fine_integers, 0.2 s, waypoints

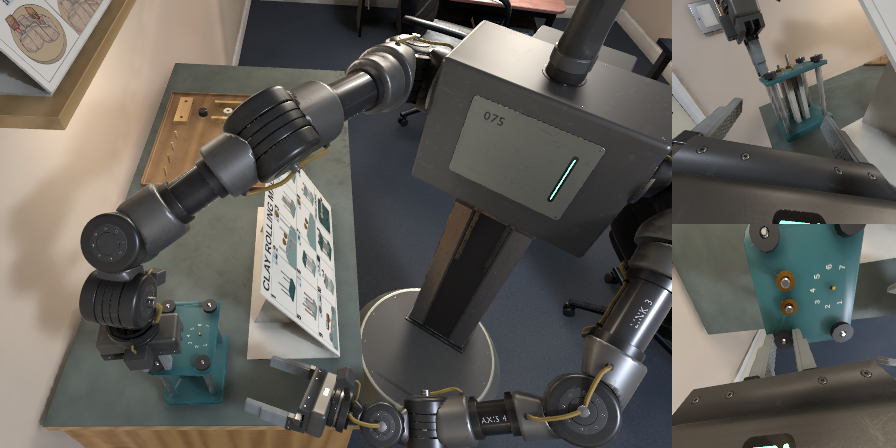R 691 -336 170, 0 0 -100, -67 74 0, 24. L 600 -182 121, 29 -96 0, -83 -25 -50, 110. Base. Camera 808 41 920, -56 -31 -77, -56 83 7
69136,-33622,16955,-11259,29314,-56,2431,60045,-18202,12073,11847,-14969,17817,11000,0,0,0

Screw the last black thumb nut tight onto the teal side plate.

69112,-33708,17036,-11021,29409,-56,26,60024,-18236,12089,11847,-14978,17816,11000,3,0,-2
